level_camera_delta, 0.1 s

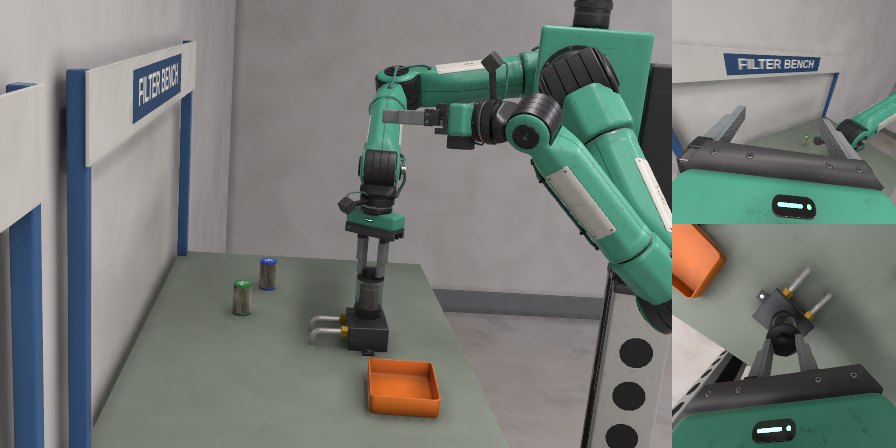R 107 493 1611, 0 100 0, -84 0 55, 33. L 126 151 1338, -86 8 51, 51 9 85, 110. Camera 1468, 2 24 97, 100 -7 0

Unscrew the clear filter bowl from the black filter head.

R500500500500500500515 L500500500500500500500
